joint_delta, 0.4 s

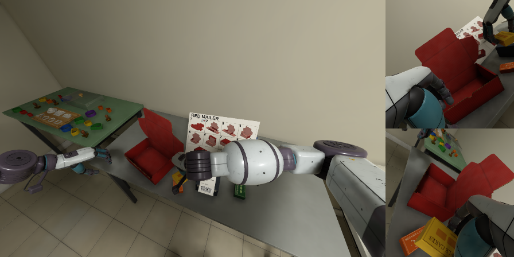R joints 78 36 -90 133 26 -81 57, 481 37 940, 10 -14 -98, 79 61 0, 50, tips 21 17 153, 30 87 155, 6 88 155. L joints 39 99 -57 119 141 -13 -69, 496 438 965, 19 -16 -97, -74 63 -25, 42, tips 21 -27 153, 30 -90 155, 6 -89 154. Torso joints 532. Base. Head 0 42. Camera 158 0 1515, 74 0 -67, 0 -100 0

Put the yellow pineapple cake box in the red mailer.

R514407500407531551439485t500516498i500489498m499494498 L498498500499499500500500t500500500i500501500m500500500 T501 B500500500
